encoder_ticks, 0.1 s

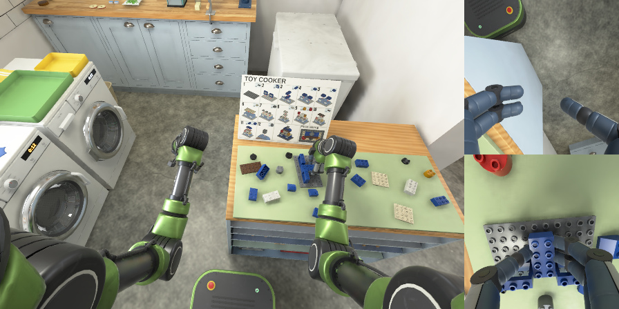R joints 10 13 92 13 -69 162, 600 -293 43, -3 1 -100, -99 -13 3, 21, tips 0 -18 146, 12 20 147, -12 19 147. L joints -7 9 102 -36 -93 -120, 543 226 75, 0 0 -100, 49 87 0, 44, tips 0 31 129, 12 -30 130, -12 -30 131. Torso joints 711. Base. Camera 105 6 826, 56 5 -83, 9 -100 0
2167,2198,3094,2192,1264,3886,21,0,-18,146,12,20,147,-12,19,147,1964,2152,3213,1633,986,683,44,0,31,129,12,-30,130,-12,-30,131,711,0,0,2048

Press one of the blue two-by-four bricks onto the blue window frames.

2168,2198,3085,2193,1273,3883,7,0,-10,142,12,13,144,-12,13,145,1964,2153,3212,1633,986,683,44,0,31,129,12,-30,130,-12,-30,130,711,0,0,2048
